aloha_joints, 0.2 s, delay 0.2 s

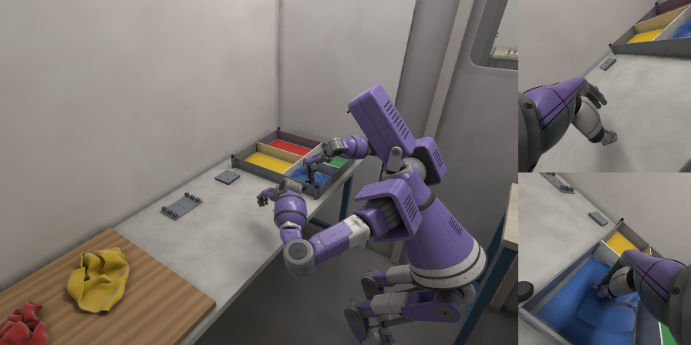R joints 89 56 -55 117 48 -75 46, 551 -196 863, 4 0 -100, 99 14 4, 0, tips 14 40 126, 21 52 126, 4 50 127, -12 47 122. L joints 90 62 -53 125 51 -70 44, 534 186 903, 15 -4 -99, -95 26 -15, 59, tips 14 -10 124, 21 -84 125, 4 -84 125, -13 -85 121. Torso joints 327. Base. Camera -105 1083 1760, 52 -67 -52, -80 -60 -2
[1.564, 1.074, -0.921, 2.181, 0.882, -1.219, 0.761, 0.62, 0.014, -0.010, 0.124, 0.021, -0.084, 0.125, 0.004, -0.084, 0.125, -0.013, -0.085, 0.121, 1.555, 0.980, -0.967, 2.048, 0.832, -1.309, 0.811, 0.00, 0.014, 0.040, 0.126, 0.021, 0.052, 0.126, 0.004, 0.050, 0.127, -0.012, 0.047, 0.122, 0.327, 0.000, 0.000, 0.000]

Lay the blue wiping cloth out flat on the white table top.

[1.564, 1.074, -0.921, 2.181, 0.882, -1.219, 0.761, 0.62, 0.015, -0.010, 0.124, 0.021, -0.083, 0.125, 0.004, -0.083, 0.125, -0.013, -0.085, 0.121, 1.566, 0.978, -0.961, 2.052, 0.843, -1.325, 0.810, 0.00, 0.016, 0.064, 0.117, 0.020, 0.037, 0.120, 0.005, 0.042, 0.123, -0.012, 0.047, 0.122, 0.327, 0.000, 0.000, 0.000]
